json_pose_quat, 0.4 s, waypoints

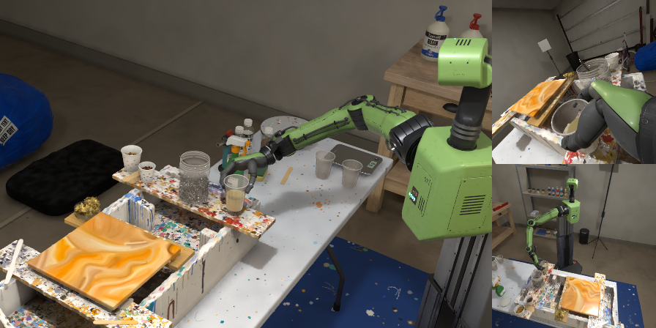R 431 -532 310, 46 69 -55, 83 -56 -1, 63, tips 14 7 124, 20 85 125, 4 86 125, -13 83 122. Camera 940 1185 1473, -26 -82 -52, -96 25 8
{"arm": {"position": [0.431, -0.532, 0.310], "rotation": [0.226, -0.779, -0.411, -0.415], "gripper": 0.063, "thumb": [0.014, 0.007, 0.124], "index": [0.020, 0.085, 0.125], "middle": [0.004, 0.086, 0.125], "ring": [-0.013, 0.083, 0.122]}}

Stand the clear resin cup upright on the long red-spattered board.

{"arm": {"position": [0.423, -0.536, 0.303], "rotation": [0.223, -0.777, -0.411, -0.421], "gripper": 0.049, "thumb": [0.016, 0.019, 0.124], "index": [0.021, 0.078, 0.125], "middle": [0.004, 0.083, 0.125], "ring": [-0.012, 0.082, 0.122]}}
